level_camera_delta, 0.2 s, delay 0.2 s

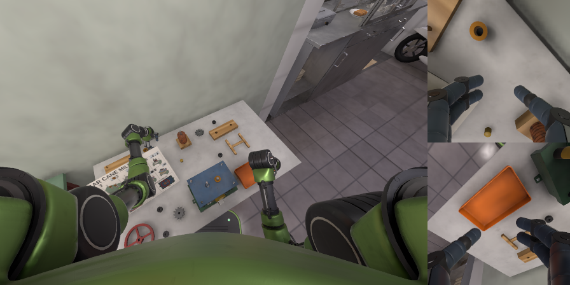R 254 736 273, 1 97 24, -100 -1 6, 50, tips 0 -34 146, 12 33 146, -12 33 147. L -411 874 498, 1 100 -1, 38 0 92, 43, tips 0 30 146, 12 -30 146, -12 -30 147. Base. Head 0 60. Camera 974, 0 87 50, 100 0 0

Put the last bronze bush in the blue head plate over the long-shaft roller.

R500500500500500500499t500501500i500500500m500500500 L413534492501478500501t500500500i500499500m500500500 B500500500 E500500
